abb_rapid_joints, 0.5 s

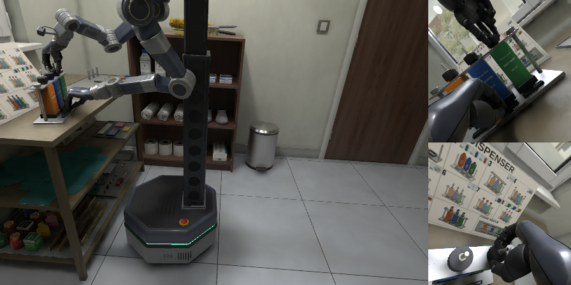R joints 8 60 -70 92 19 -108 85, 508 -24 932, 1 0 -100, 91 -42 0, 27, tips 15 27 124, 24 69 125, 6 69 125, -10 43 56, -22 42 51. L joints 27 -29 -43 98 -90 -15 75, 430 48 789, 58 -2 -81, -81 2 -58, 0, tips 14 -48 122, 21 -55 126, 3 -51 126, -13 -47 122, -28 -49 109. Torso joints 575. Base. Camera -147 1175 1199, -5 -89 -45, -100 3 5
T_ROB_R: MoveAbsJ [8.4,59.5,-70.4,91.5,19.2,-108.3,85.3], vmax, fine, tool0;
T_ROB_R: g_MoveTo 27.4;
T_ROB_R: Set_thumb [15.3,26.8,123.6];
T_ROB_R: Set_index [23.7,69.3,124.9];
T_ROB_R: Set_middle [5.6,69.1,124.6];
T_ROB_R: Set_ring [-10.1,43.4,55.7];
T_ROB_R: Set_little [-21.9,41.8,50.8];
T_ROB_L: MoveAbsJ [26.9,-29.1,-43.0,98.5,-90.2,-15.2,74.5], vmax, fine, tool0;
T_ROB_L: g_MoveTo 0.0;
T_ROB_L: Set_thumb [14.1,-48.1,122.3];
T_ROB_L: Set_index [21.4,-55.4,125.7];
T_ROB_L: Set_middle [3.4,-51.4,125.9];
T_ROB_L: Set_ring [-12.6,-47.2,121.7];
T_ROB_L: Set_little [-27.6,-49.0,109.5];
Set_torso [575.3];
Set_base [0.0,0.0,0.0];

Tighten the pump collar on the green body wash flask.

T_ROB_R: MoveAbsJ [22.2,58.9,-74.7,99.1,28.4,-87.6,56.0], vmax, fine, tool0;
T_ROB_R: g_MoveTo 37.1;
T_ROB_R: Set_thumb [15.1,21.7,124.0];
T_ROB_R: Set_index [23.6,75.2,124.9];
T_ROB_R: Set_middle [5.5,75.1,124.7];
T_ROB_R: Set_ring [-10.1,42.2,55.7];
T_ROB_R: Set_little [-21.5,41.8,50.7];
T_ROB_L: MoveAbsJ [27.1,-28.3,-42.8,97.4,-90.5,-15.3,75.4], vmax, fine, tool0;
T_ROB_L: g_MoveTo 0.1;
T_ROB_L: Set_thumb [15.2,-49.3,122.1];
T_ROB_L: Set_index [20.6,-50.4,124.0];
T_ROB_L: Set_middle [3.7,-48.3,124.4];
T_ROB_L: Set_ring [-12.6,-47.1,121.7];
T_ROB_L: Set_little [-27.5,-49.0,109.5];
Set_torso [576.3];
Set_base [0.1,0.0,0.0];
